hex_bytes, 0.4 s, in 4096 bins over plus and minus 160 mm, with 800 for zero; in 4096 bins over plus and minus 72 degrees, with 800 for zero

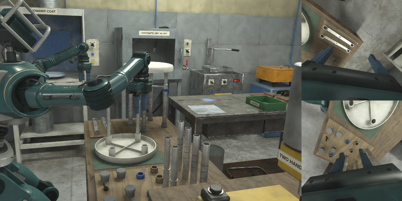R -36 318 1092, 0 100 0, 50 0 87, 44. L -412 314 1681, 0 100 0, -59 0 81, 110. Base. Camera 607, 1 25 97, 100 -2 0

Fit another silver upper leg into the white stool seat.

46863C7FE800800800995800800800800800800000800800800
